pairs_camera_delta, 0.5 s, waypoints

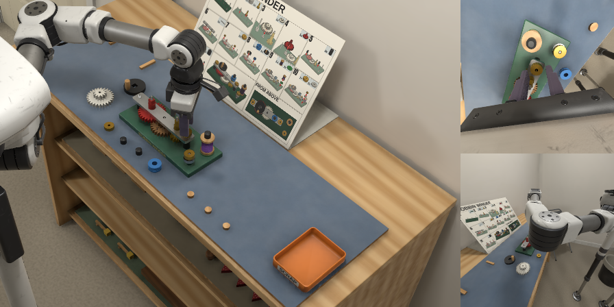R -102 -66 1634, -5 69 72, -19 70 -69, 33. Base. Camera 1235, 5 -69 -72

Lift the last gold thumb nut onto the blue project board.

position x=-1 y=+14 z=+16 rotation rx=+0.0 ry=-0.2 rz=-0.2 grip=-33
